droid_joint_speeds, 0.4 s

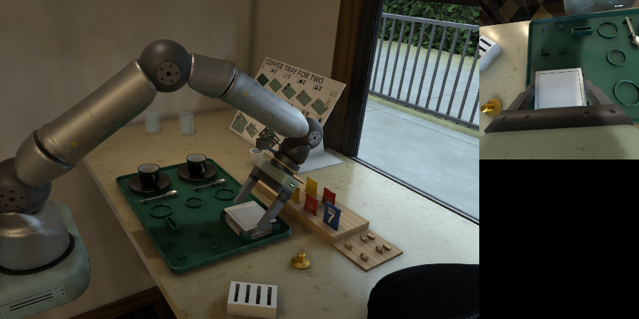R joints 19 46 6 78 -12 95 -9, 493 -163 46, -64 1 -77, 1 100 0, 99. Torso joints 521. Base. Camera 39 -835 566, 48 77 -43, 86 -51 3

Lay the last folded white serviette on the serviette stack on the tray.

[0.00, 0.03, 0.00, 0.03, 0.00, -0.05, 0.01, 0.15, 0.000, 0.000, 0.000, 0.000]
